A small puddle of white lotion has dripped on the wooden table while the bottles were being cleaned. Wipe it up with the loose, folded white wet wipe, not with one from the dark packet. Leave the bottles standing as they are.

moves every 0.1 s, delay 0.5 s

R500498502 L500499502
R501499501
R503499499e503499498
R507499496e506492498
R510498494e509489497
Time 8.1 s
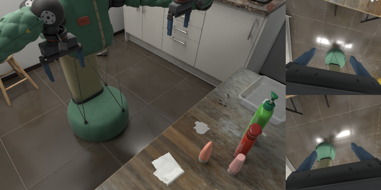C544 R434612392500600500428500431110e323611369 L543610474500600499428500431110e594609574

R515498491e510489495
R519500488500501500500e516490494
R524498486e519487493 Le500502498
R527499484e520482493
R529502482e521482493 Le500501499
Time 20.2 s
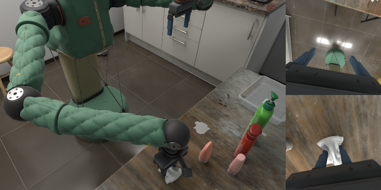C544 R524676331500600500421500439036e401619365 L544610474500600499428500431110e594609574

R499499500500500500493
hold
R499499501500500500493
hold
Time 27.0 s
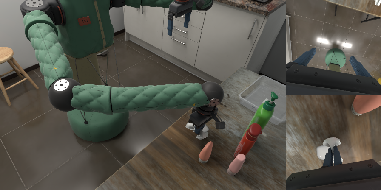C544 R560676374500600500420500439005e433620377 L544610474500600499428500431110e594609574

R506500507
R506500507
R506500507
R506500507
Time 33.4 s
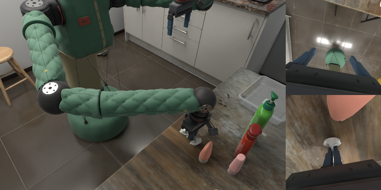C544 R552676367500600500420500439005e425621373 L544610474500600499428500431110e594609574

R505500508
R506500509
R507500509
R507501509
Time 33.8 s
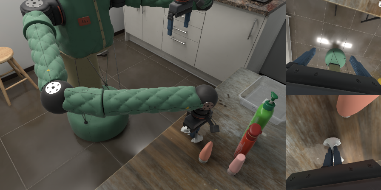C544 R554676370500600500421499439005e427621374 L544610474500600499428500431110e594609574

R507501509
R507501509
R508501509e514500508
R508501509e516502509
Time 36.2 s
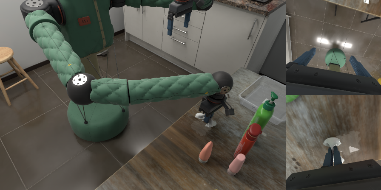C544 R573676389499600500420499439005e446621384 L544610474500600499428500431110e594609574

R495501496
R494501494
R493501493
R493501493
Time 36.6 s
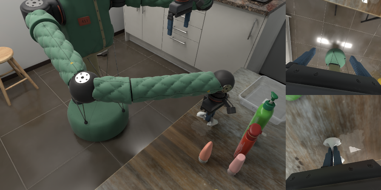C544 R575676390500600500420499439005e448620386 L544610474500600499428500431110e594609574

R492501493
R492501493
R491501492
R491501492
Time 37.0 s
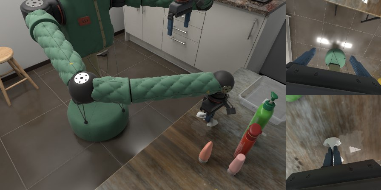C544 R574676389500600500421500439005e447620385 L544610474500600499428500431110e594609574

R491501492
R490501492
R490501492
R490501492
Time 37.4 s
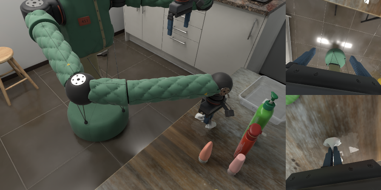C544 R572676387500600500421500439005e445621383 L544610474500600499428500431110e594609574

R489501492
R489501492
R489501491
R489501490
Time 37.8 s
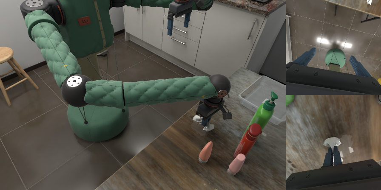C544 R569676383500600500421500439005e442621381 L544610474500600499428500431110e594609574

R490501491
R490501492e498500499
R489501492
R488501491
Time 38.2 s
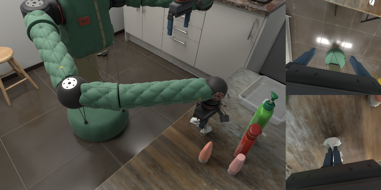C544 R565676380500600500421500439005e438621379 L544610474500600499428500431110e594609574

R489501491
R491501491
R491501492
R490501493
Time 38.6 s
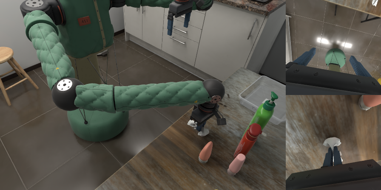C544 R562676377500600500421500439005e435621377 L544610474500600499428500431110e594609574

R490501493
R491501493
R491501493
R491501493
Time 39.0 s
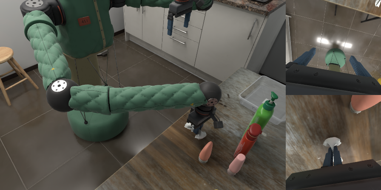C544 R558676373500600500421500439005e431621375 L544610474500600499428500431110e594609574

R492501494
R493501494
R493501495
R494501496
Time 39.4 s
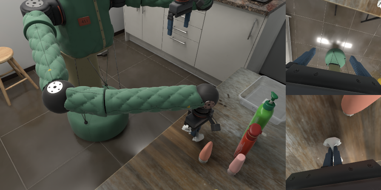C544 R555676370500600500421500439005e428621374 L544610474500600499428500431110e594609574

R496501497
hold
hold
hold
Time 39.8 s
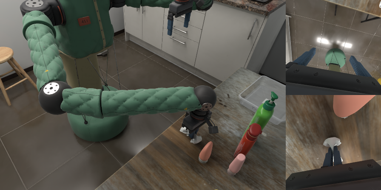C544 R553676368500600500421500439005e426621373 L544610474500600499428500431110e594609574

R500501501
R502501502
R504501504
R506501505
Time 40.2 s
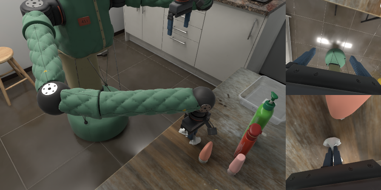C544 R551676367500600500421500439005e425621372 L544610474500600499428500431110e594609574

R506501506
R506501506
R506501506
R507501506e514501507
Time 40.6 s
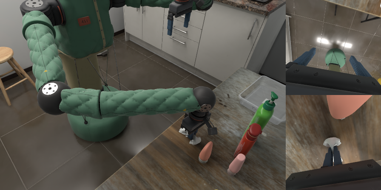C544 R552676367500600500421500439005e425621373 L544610474500600499428500431110e594609574

R507501507
R508501508
R508501508
R507500508
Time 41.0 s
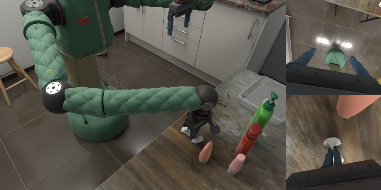C544 R554676369499600500421499439005e428621374 L544610474500600499428500431110e594609574

R507501508
R508501509
R508501510
R508501510
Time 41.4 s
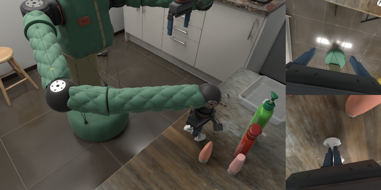C544 R558676371499600500421499439005e431620375 L544610474500600499428500431110e594609574

R508501509
R509501509
R508501509
R508501509
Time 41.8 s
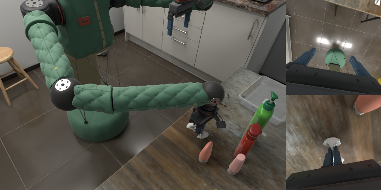C544 R561676374499600500420499439005e435621377 L544610474500600499428500431110e594609574

R508501509
R507501509e514500509
R507501509e514500509
R507500509
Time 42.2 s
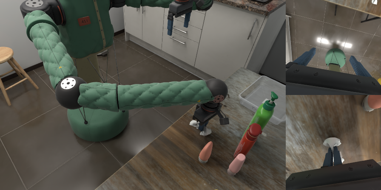C544 R565676378499600500421499439005e438621379 L544610474500600499428500431110e594609574

R507500508
R507500508
R506501509
R506501508
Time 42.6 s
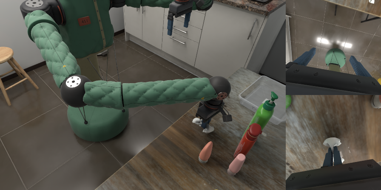C544 R569676381499600500420499439005e442620381 L544610474500600499428500431110e594609574

R506501507
R506501507
R505501507
R504501506
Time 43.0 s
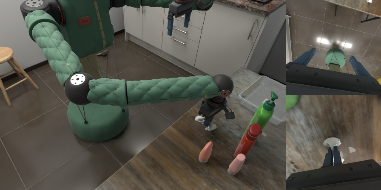C544 R572676384499600500420499439005e445620383 L544610474500600499428500431110e594609574

R504501506
R503501505
R499500503
R495500499
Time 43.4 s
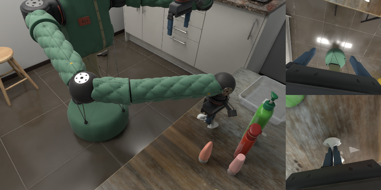C544 R575676387499600500420499439005e448620385 L544610474500600499428500431110e594609574

R493500497
R492500496
R492500495
R491501494
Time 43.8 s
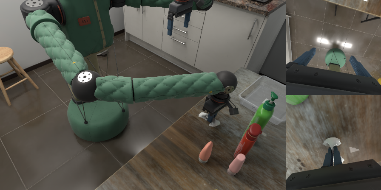C544 R577676389499600500421499439005e450620387 L544610474500600499428500431110e594609574

R491501494
R490501493
R489500493
R489500493
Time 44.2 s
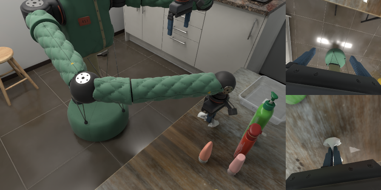C544 R575676388500600500421500439005e448621386 L544610474500600499428500431110e594609574

R490500493e498500499
R490500492
R490500491
R490500492
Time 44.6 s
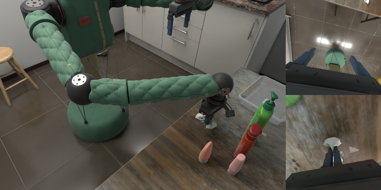C544 R572676386500600500421500439005e445621384 L544610474500600499428500431110e594609574

R490501492
R490501492
R490501491
R489501491
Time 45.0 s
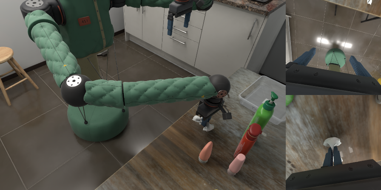C544 R569676383500600500421500439005e441620381 L544610474500600499428500431110e594609574

R490501492
R490501492
R490501492
R489501491
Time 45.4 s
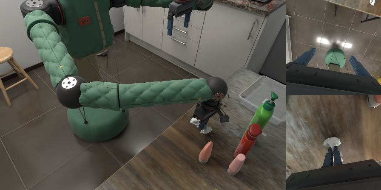C544 R565676380500600500421500439005e438621379 L544610474500600499428500431110e594609574

R489501492
R489501492
R490501492
R490501492
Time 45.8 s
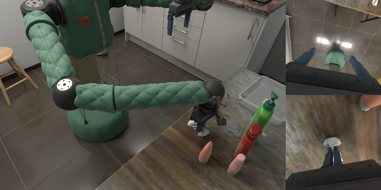C544 R562676376500600500421500439005e435621377 L544610474500600499428500431110e594609574

R491501493e500500500
R492501493
R492501494
R491501493
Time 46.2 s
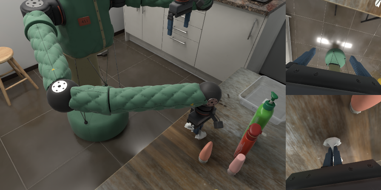C544 R558676373500600500421500439005e431621375 L544610474500600499428500431110e594609574

R491500493
R492500494
R493501495
R494501496
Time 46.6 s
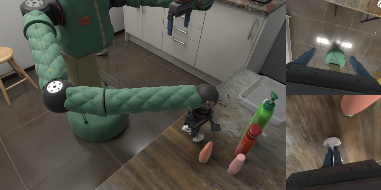C544 R555676370500600500421500439005e428620374 L544610474500600499428500431110e594609574

hold
hold
hold
hold
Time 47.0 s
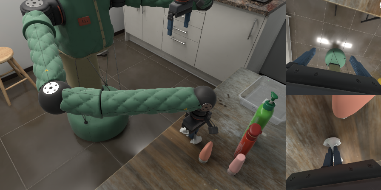C544 R552676368500600500421500439005e425621373 L544610474500600499428500431110e594609574

R500501501
R502500503
R503500505
R504500507
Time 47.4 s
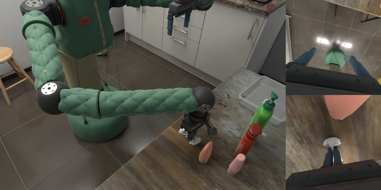C544 R551676367500600500421500439005e424621372 L544610474500600499428500431110e594609574

R505500508
R505500508
R504500507
R504501507
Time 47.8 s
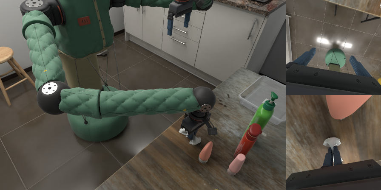C544 R552676367500600500421500439005e425621373 L544610474500600499428500431110e594609574

R505501508
R507501509
R508501510
R508501509
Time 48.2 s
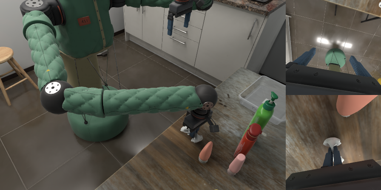C544 R554676370500600500421499439005e427621374 L544610474500600499428500431110e594609574

R507501508
R507501509e515502508
R508501509e515501508
R508501509
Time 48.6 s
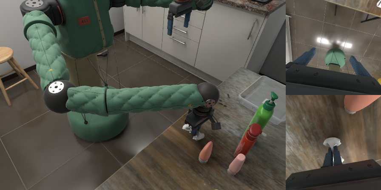C544 R556676373500600500420499439005e430621375 L544610474500600499428500431110e594609574

R508500510
R508500510
R508501509
R508501509
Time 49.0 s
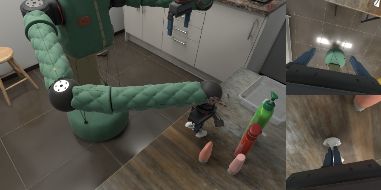C544 R560676376499600500420499439005e433621377 L544610474500600499428500431110e594609574

R508501509
R507501509
R507501509
R507500509
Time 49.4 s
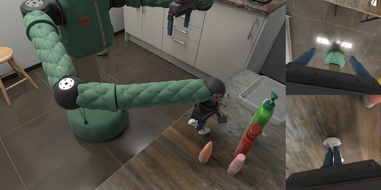C544 R564676379499600500420499439005e437621378 L544610474500600499428500431110e594609574

R507500508
R507500507
R507500508
R506501508
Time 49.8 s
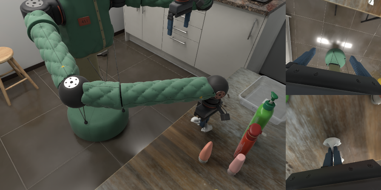C544 R567676383499600500420499439005e440621381 L544610474500600499428500431110e594609574

R506501508
R506501507e512500509
R505500507e513501509
R505500506e512503509
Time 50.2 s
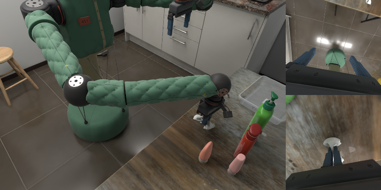C544 R570676385499600500421499439005e444621383 L544610474500600499428500431110e594609574

R504500506
R503500505
R500500502
R496500498
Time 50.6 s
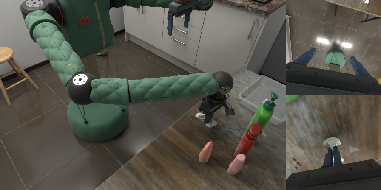C544 R573676389499600500420499439005e447620385 L544610474500600499428500431110e594609574

R494501495
R493501494
R492501494
R492501493
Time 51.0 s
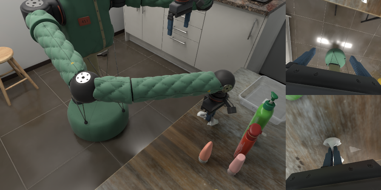C544 R576676391499600500421499439005e449620386 L544610474500600499428500431110e594609574

R492501492
R491501492
R491501491
R490501491
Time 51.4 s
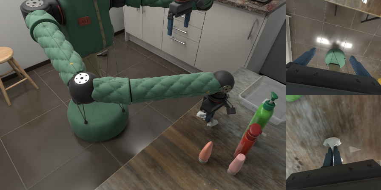C544 R574676389500600500421500439005e447621385 L544610474500600499428500431110e594609574

R490501492
R490501492
R490501492
R490500492
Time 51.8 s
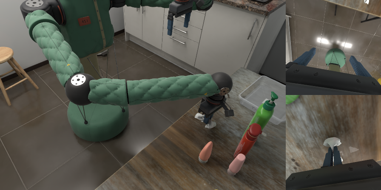C544 R572676387500600500421500439005e445621383 L544610474500600499428500431110e594609574

R491500491
R490501491e499499499
R490500491e498500499
R489500491
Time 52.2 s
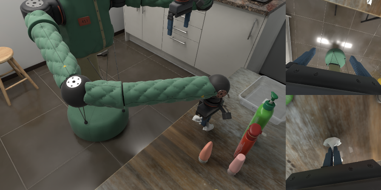C544 R568676383500600500421500439005e441621381 L544610474500600499428500431110e594609574

R490500492
R490500492
R490500492
R489500491
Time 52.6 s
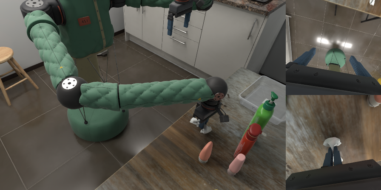C544 R565676380500600500421500439005e438621379 L544610474500600499428500431110e594609574

R489501492
R489501493
R490501493
R491501492
